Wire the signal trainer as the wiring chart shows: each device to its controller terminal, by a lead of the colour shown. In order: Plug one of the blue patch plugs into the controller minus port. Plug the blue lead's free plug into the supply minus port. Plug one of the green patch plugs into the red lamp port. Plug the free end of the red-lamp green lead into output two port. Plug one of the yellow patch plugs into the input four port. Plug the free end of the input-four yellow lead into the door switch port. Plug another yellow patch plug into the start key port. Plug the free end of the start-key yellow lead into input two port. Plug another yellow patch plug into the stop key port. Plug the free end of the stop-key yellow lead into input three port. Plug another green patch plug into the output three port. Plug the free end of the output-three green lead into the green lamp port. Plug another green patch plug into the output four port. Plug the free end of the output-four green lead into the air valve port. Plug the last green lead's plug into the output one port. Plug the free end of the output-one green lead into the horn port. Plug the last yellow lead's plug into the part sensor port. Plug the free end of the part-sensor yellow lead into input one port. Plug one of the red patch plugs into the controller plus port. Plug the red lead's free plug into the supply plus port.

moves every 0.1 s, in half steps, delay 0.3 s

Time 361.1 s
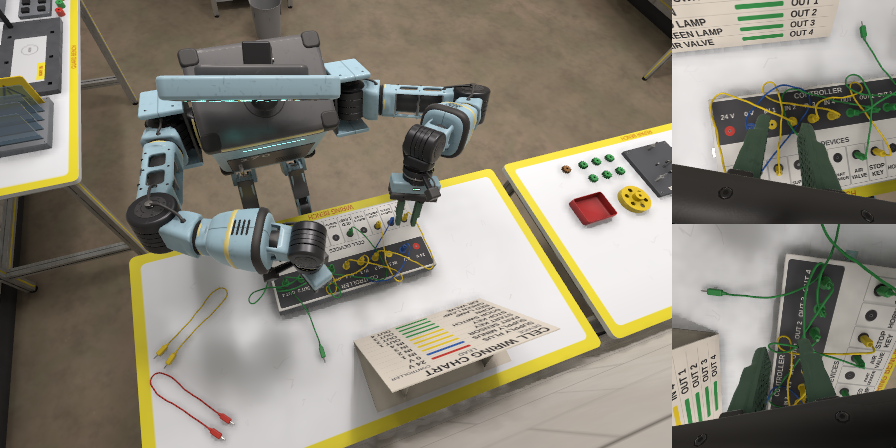C562 R500710321501600500438501578028e424664334 L560697355499591458400500504028e606672436

B465531501
B467529500
B472525500
B479520500
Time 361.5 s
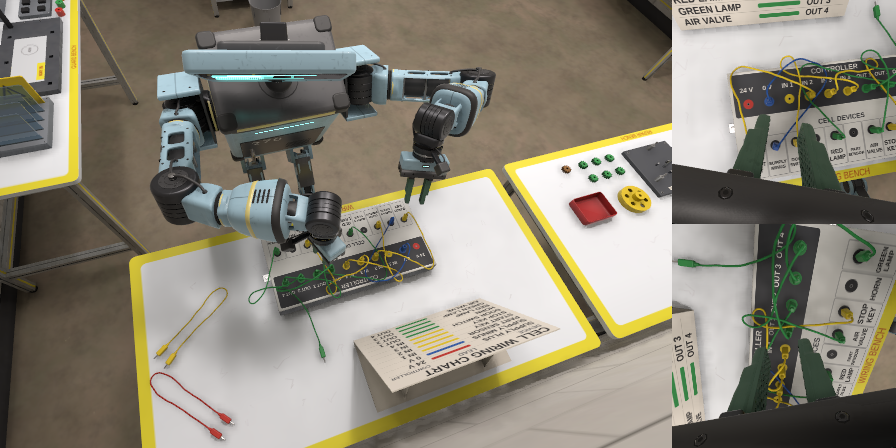C562 R508710338501600500438501578028e431664349 L568696373499590457400500503028e613672452

B487512500
hold
hold
hold
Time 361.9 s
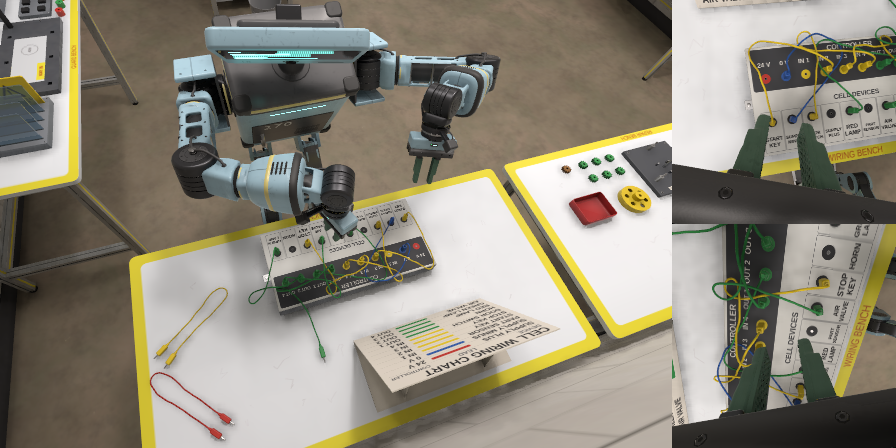C562 R515709353501600499438501578028e438664365 L574696388499590457400500503028e619672467

hold
hold
hold
hold
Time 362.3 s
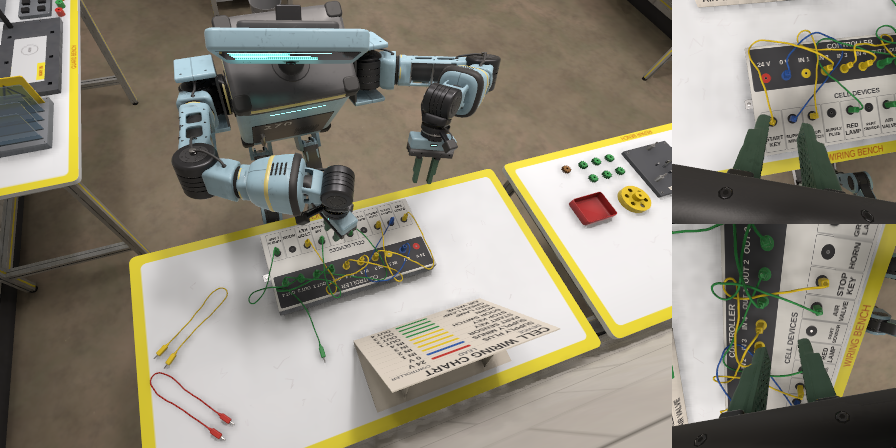C562 R514710352501600500438501578028e438664366 L574696387499590457400500503028e620672469

hold
R499500496501504498500
R499500491501510496500
R498502487499516496500
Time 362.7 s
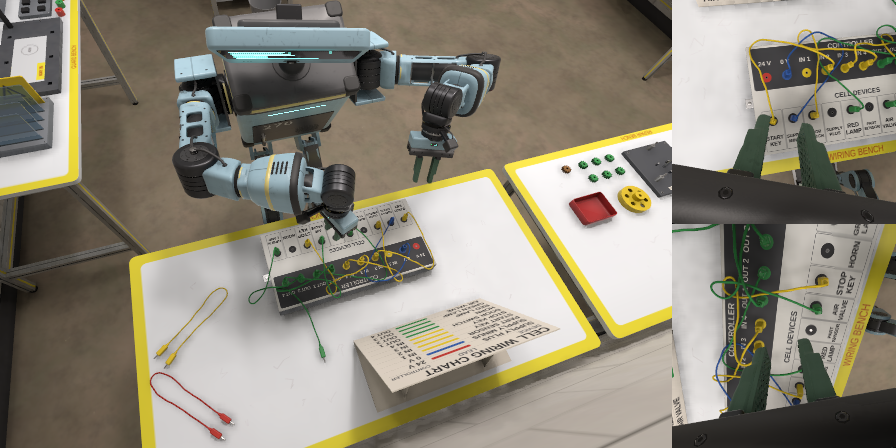C562 R514710353501600500438501578028e439664366 L574696388499590457400500503028e620672469

R499502485500518494500
R498502480501522492500
R497500476501526492500
R498500472501528492500
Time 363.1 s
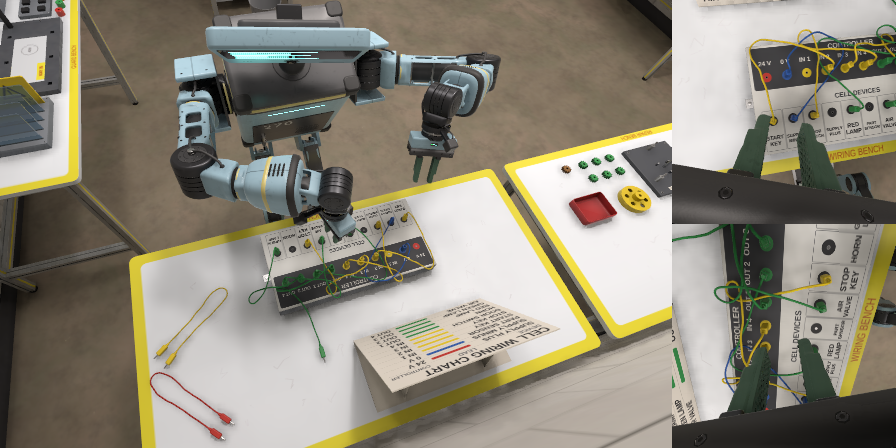C562 R514710351504600499445502583028e437664366 L574696388499590457400500503028e620672469

R498502472501530490500
R498502472501530490500
R498500472501530490500
R498502472501530490500
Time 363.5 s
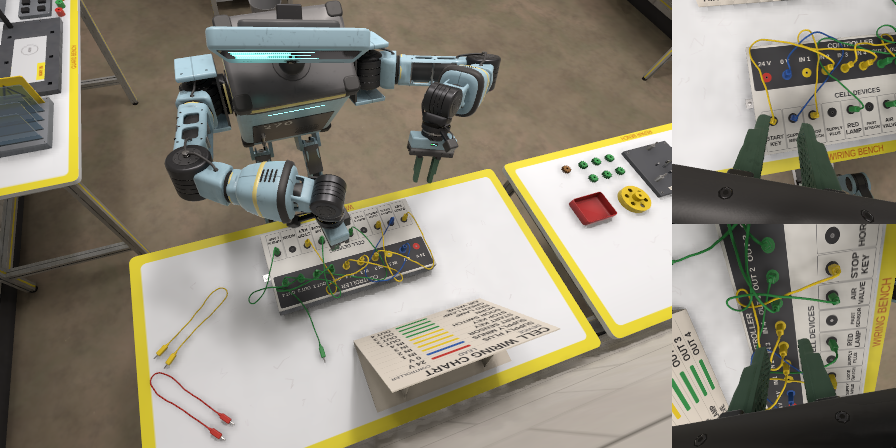C562 R514710345510600499462505593028e435665365 L574696388499590457400500503028e620672469

R498502472501528490500
R498502472499528489500
R497502472499530489500
R497502472501530490500
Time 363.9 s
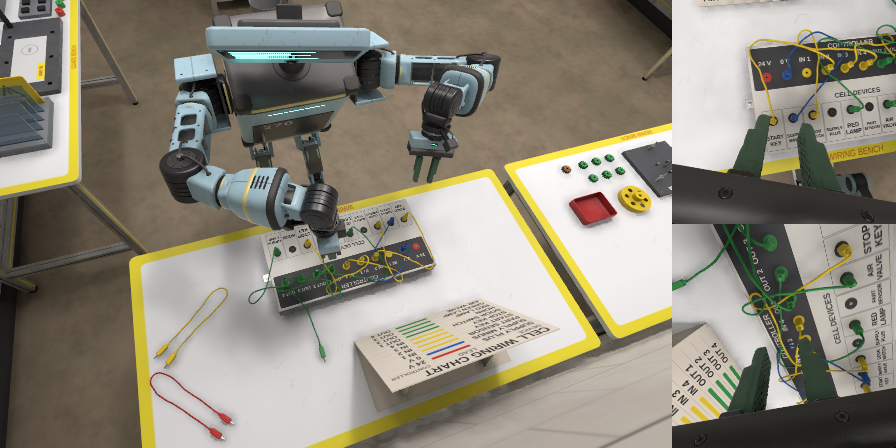C562 R513710339517598497485506599028e431667364 L574696388499590457400500503028e620672469

R498500472501530492500
R498502472501530492500
R497504472499530489500
R497506470499528489500
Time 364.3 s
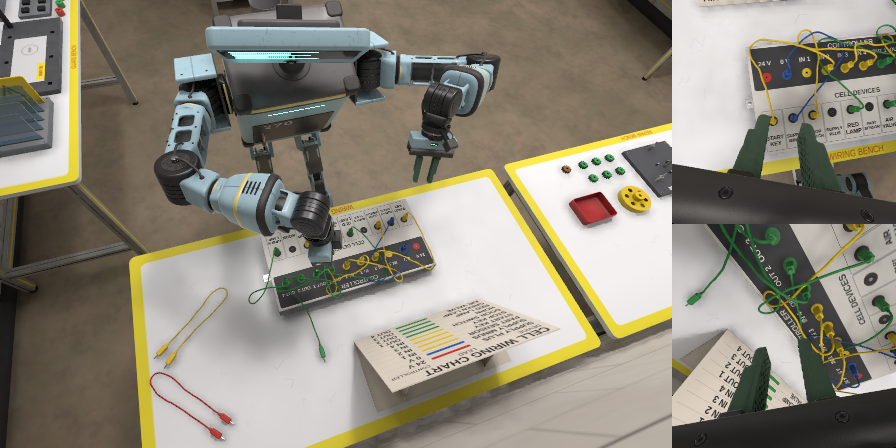C562 R513711332524597492511506599028e428668363 L574696388499590457400500503028e620672469

R497506470499528489500
R497510470497530489500
R498512468497530489500
R498514468497528491500e492502499
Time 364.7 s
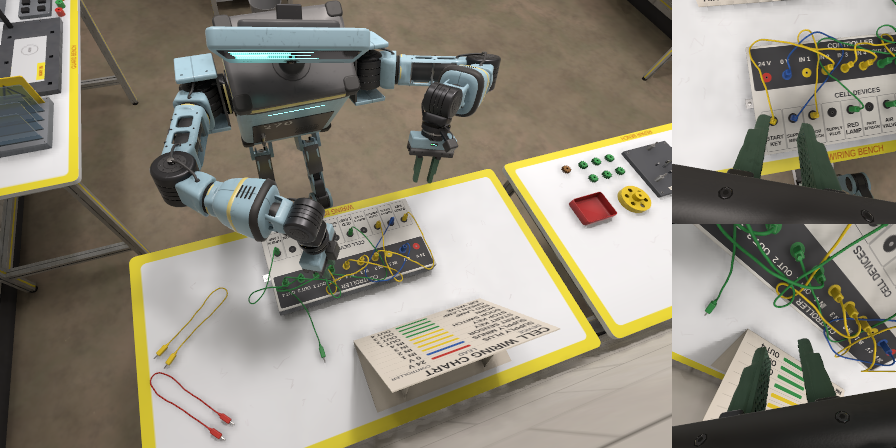C562 R512712327528595487530504595028e426669363 L574696388499590457400500503028e620672469

R498518466495528490500
R498520466493528489500
R496526465493528489500
R497530463491528489500
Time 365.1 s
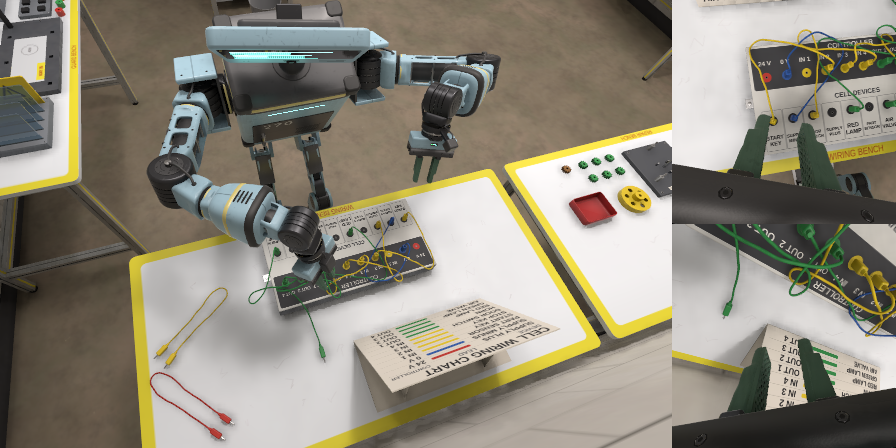C562 R511714320531592478551503586028e424670363 L574696388499590457400500503028e620672469

R498536461489528488500
R498538461488528490500
R498538461487526489500
R495540463487526489500
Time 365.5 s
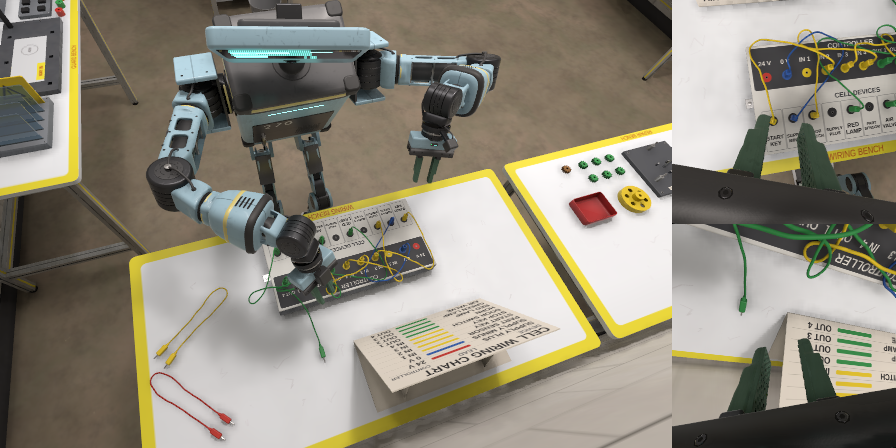C562 R511721312533588465568503573028e422673362 L574696388499590457400500503028e620672469

R493540462487526489500
R496540461487526489500
R498544461486528491500
R496544461486528491500e521522500
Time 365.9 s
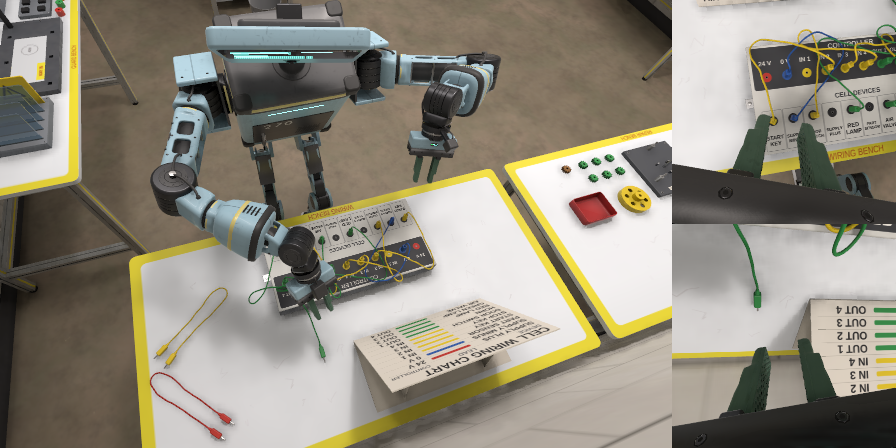C562 R510729303531581451582503557028e422677361 L574696388499590457400500503028e620672469

R495546465488526490500
R495550469490522491500
R497554478492516493500
R499550489
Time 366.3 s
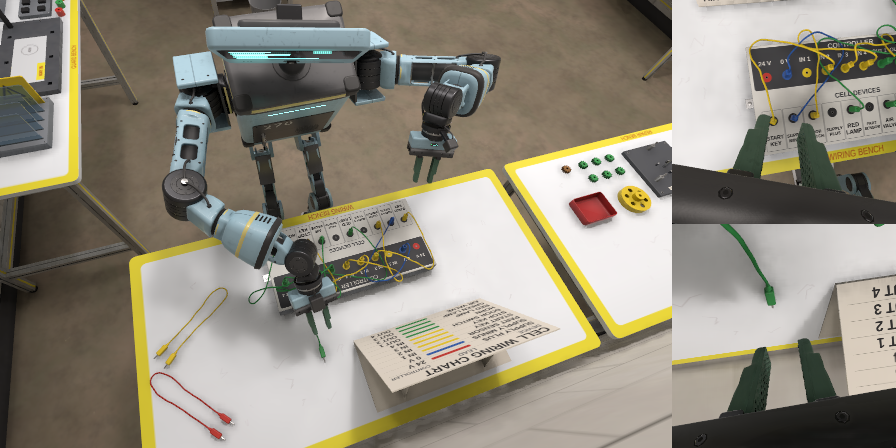C562 R509739295525574437592502539028e426683361 L574697388499590457400500503028e620672469

R499542496498502499500
R500532500
R500522500
hold
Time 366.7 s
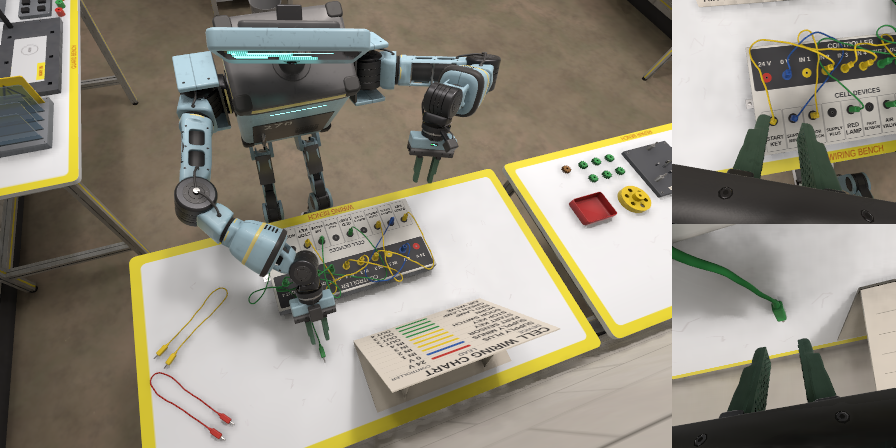C562 R508750291522570432595500530028e430690362 L574696388499590457400500503028e620672469

R500502500
hold
hold
R501508496
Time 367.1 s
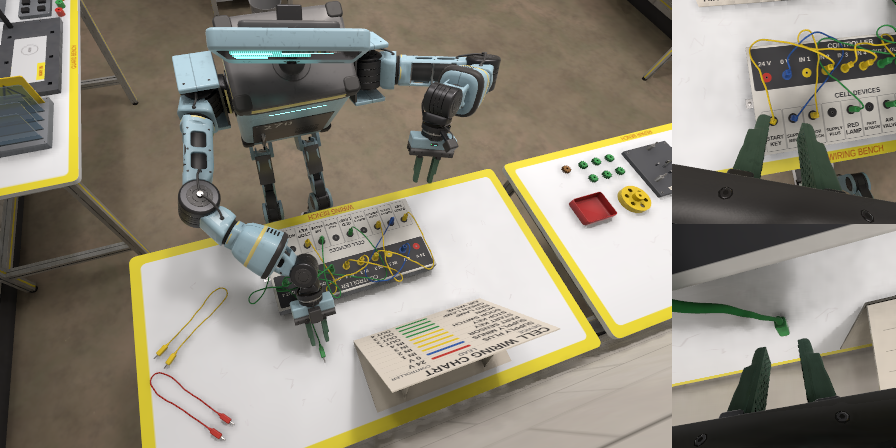C562 R508754291522570432595500530028e431693362 L574696388499590457400500503028e620672469

R503516490500498500500
R504522487500496500500
R504524487500496500500
R504522487
R505518485
R504516487
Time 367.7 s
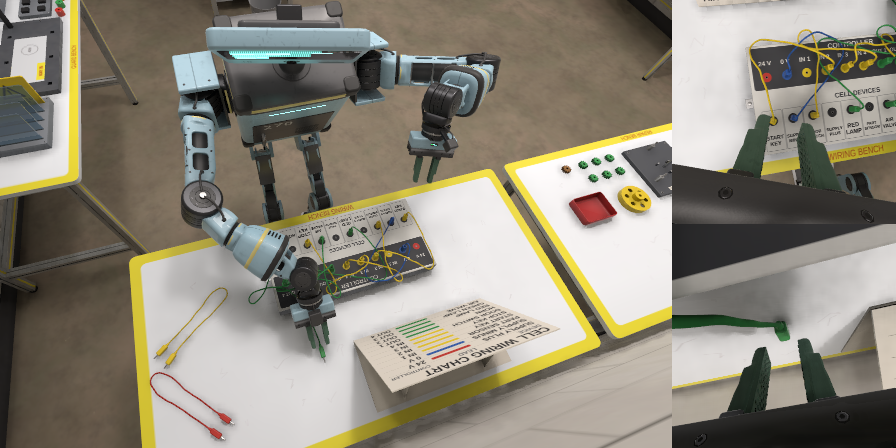C562 R509757289523570432595500531028e432695362 L574696388499590457400500503028e620672469

R503514490
R502508492
R502506494
hold
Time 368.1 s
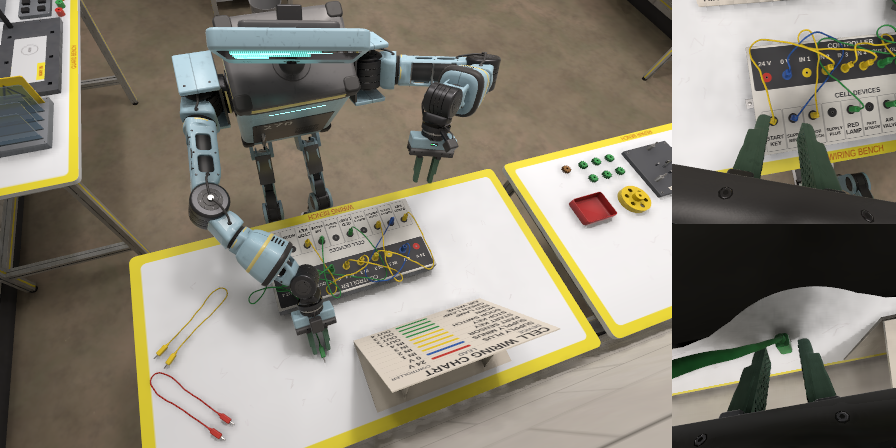C562 R510761286523570432595500532028e436699363 L574696388499590457400500503028e620672469

hold
R500498500500500500472
hold
hold
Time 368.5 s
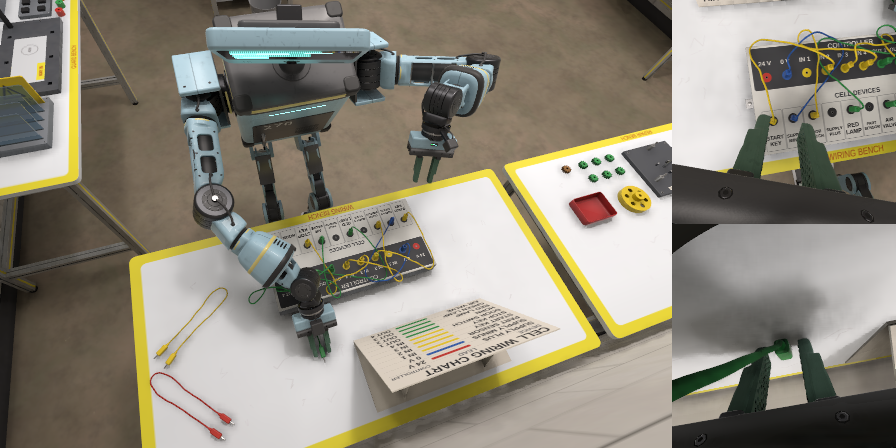C562 R510762285523570432595500532028e437700364 L574696388499590457400500503028e620672469

hold
hold
hold
R500492500
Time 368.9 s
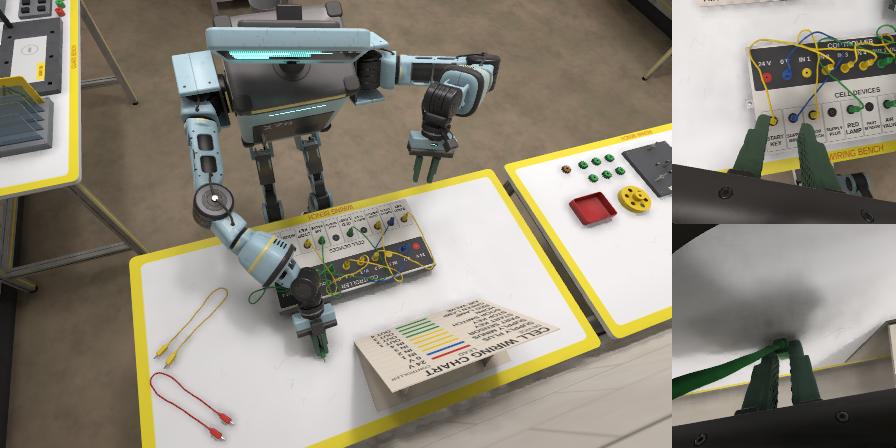C562 R510762285523570432595500532012e437700364 L574696388499590457400500503028e620672469

R500480500
R499466502e493474496
R497458503499498502500
R488446505501496503500
R482440511504494501500
R477426514505492504500
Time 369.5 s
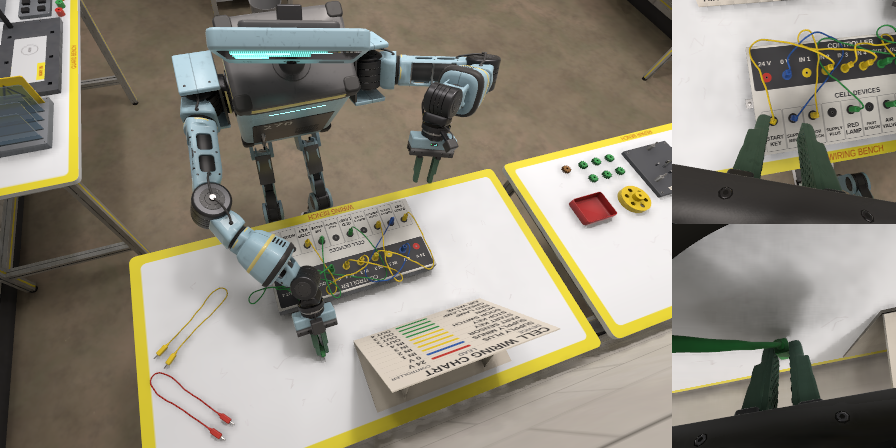C562 R510758285523570432595500532012e436697363 L574696388499590457400500503028e620672469

R473420519505490504500
R469418526508484507500
R465424531512478510500e443444501
R464436533513474511500 Le500500500
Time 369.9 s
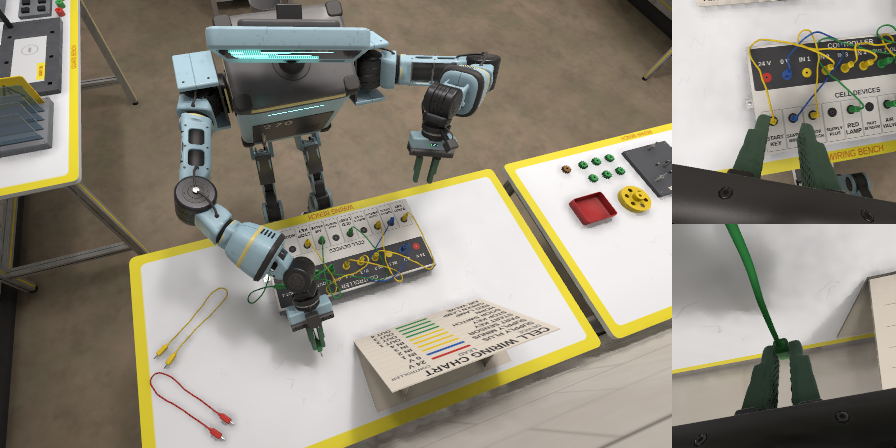C562 R507745287525571434593501536012e428688361 L574696388499590457400500503028e620672469

R468452536515472511500
R471458533515470511500
R473474533517470514500
R473470531515470513500
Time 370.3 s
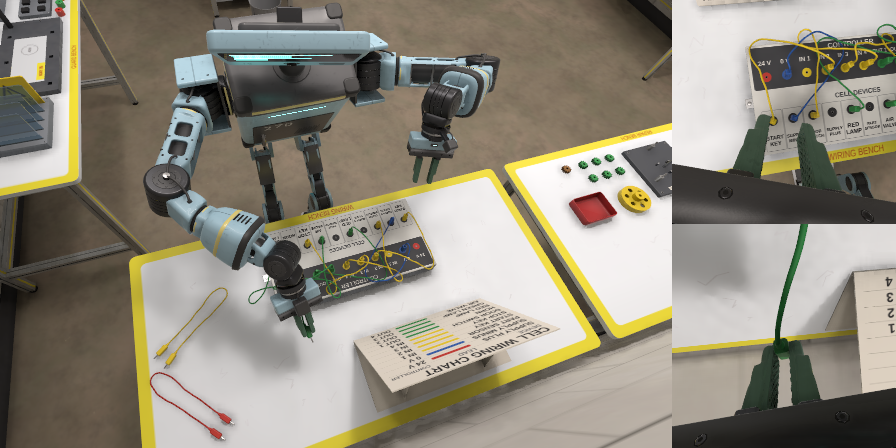C562 R499729294529577444587504550012e416677361 L574697388499590457400500503028e620672469

R472470535515470511500
R473474533513470513500
R477478533512468514500
R479484531510468516500
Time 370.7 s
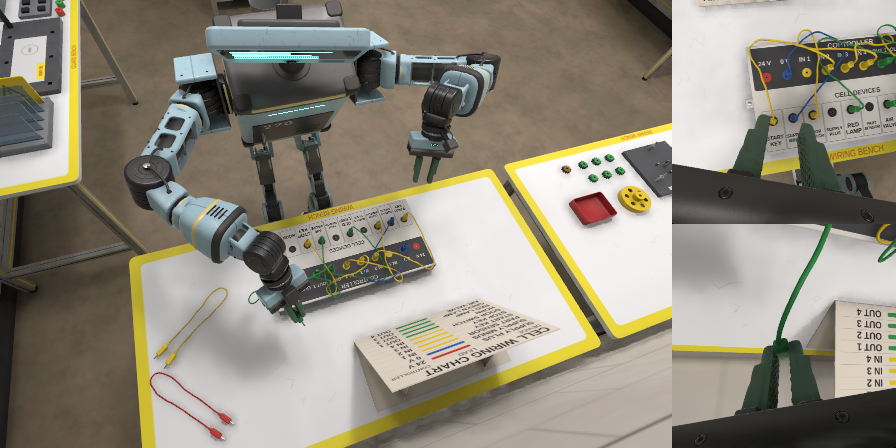C562 R493721301533586460573504568012e409672363 L574697388499590457400500503028e620672469

R482486530508468515500
R485488529506470514500
R487490527503470516500
R487492527501468517500
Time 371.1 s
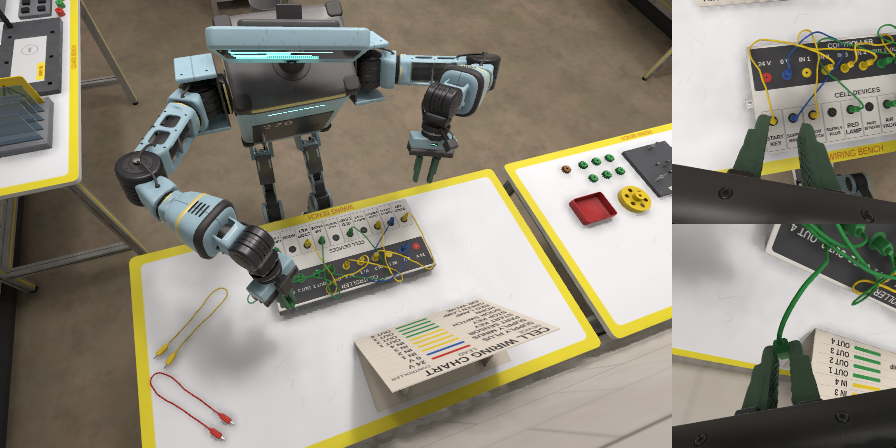C562 R488716308531592475554504584012e406670364 L574696388499590457400500503028e620672469

R487496527501468517500
R490496526501470515500
R490498524500468515500
R490498524499468516500
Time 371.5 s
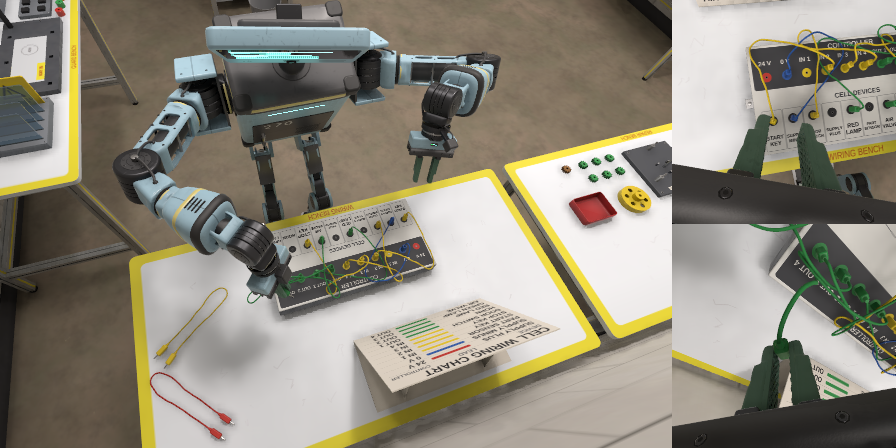C562 R485714314525596485532507594012e406669364 L574696388499590457400500503028e620672469

R490498524499470516500
R492498525499470516500
R493498523500470515500
R496498513499482510500
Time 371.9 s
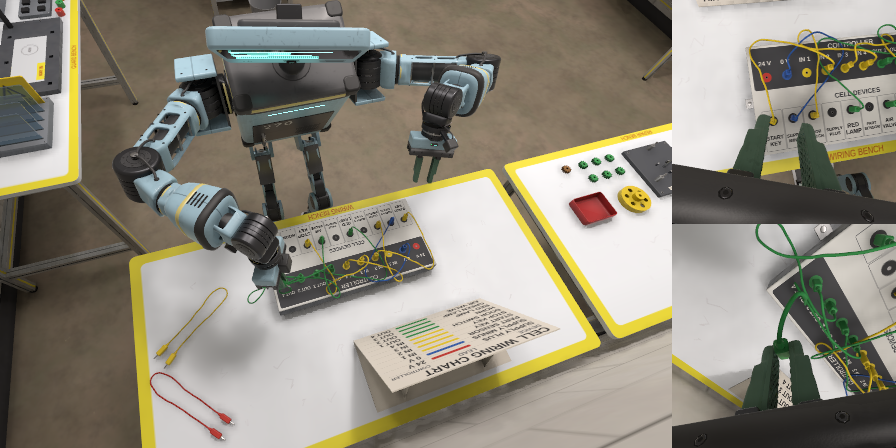C562 R482713320516598489508509599012e407667364 L574696388499590457400500503028e620672469

hold
hold
hold
hold
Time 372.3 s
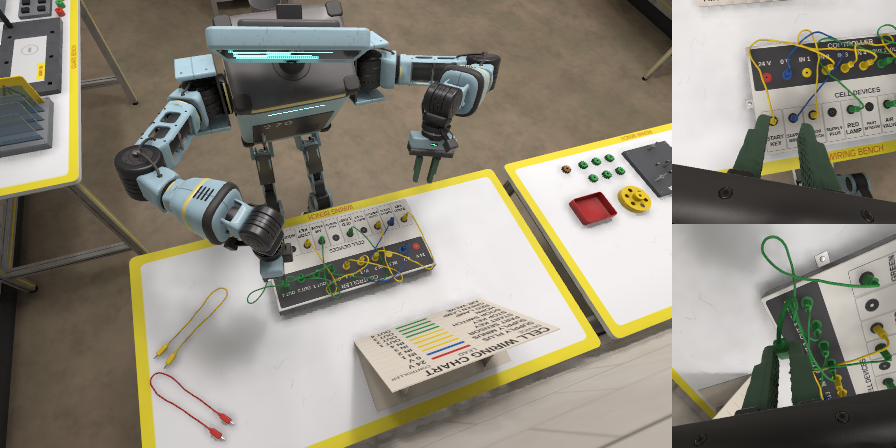C562 R481713324508599491487510599012e408666364 L574696388499590457400500503028e620672469

R497500510500486506500
R491498520498472512500
R492496525497468516500
R491498522499470516500
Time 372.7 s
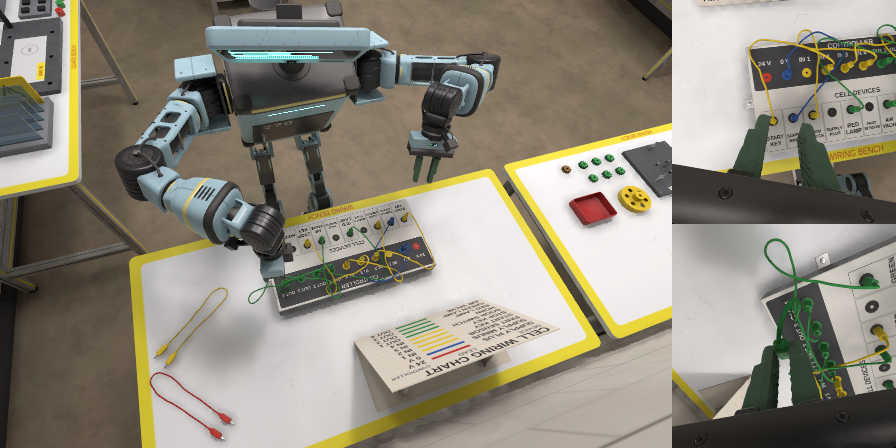C562 R481713324508599491487510599012e408666364 L574696388499590457400500503028e620672469

R493500523499468516500
R493500523497468516500
R493500523495470515500e503484505
R493502523495470515500
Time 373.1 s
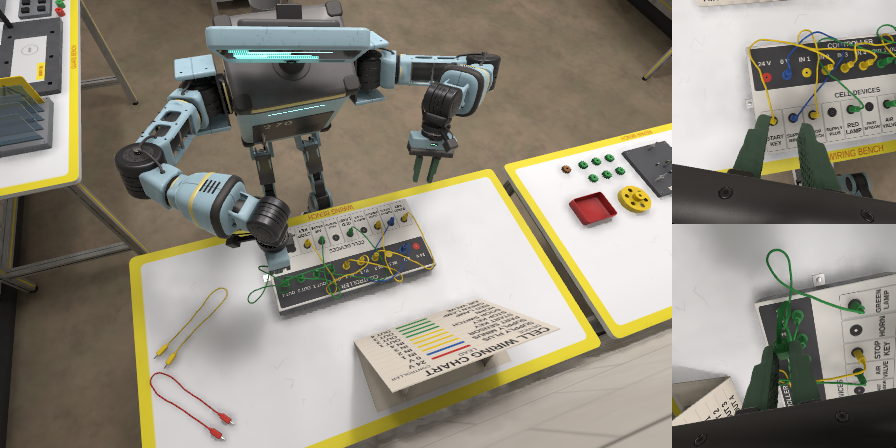C562 R479712329499600490465509593012e409664365 L574696388499590457400500503028e620672469

R496504524493468515500
R498506525491468514500
R500506525489470513500
R502508526490470512500
